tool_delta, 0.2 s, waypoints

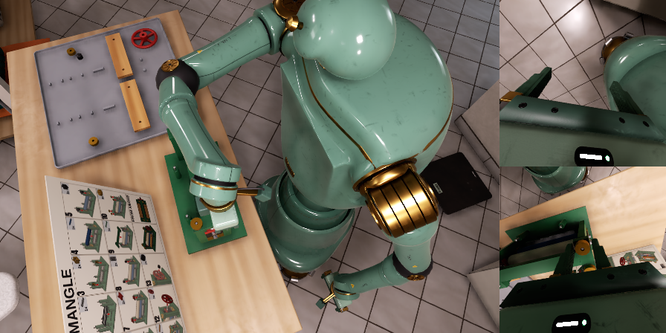R -54 729 216, 0 100 0, 27 0 -96, 33. L 311 1342 102, -1 100 -1, -35 0 94, 110. Base. Camera 1765, 1 91 42, 100 -1 0

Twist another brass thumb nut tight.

R499500500500500393500 L500501500499499500500 B500500500
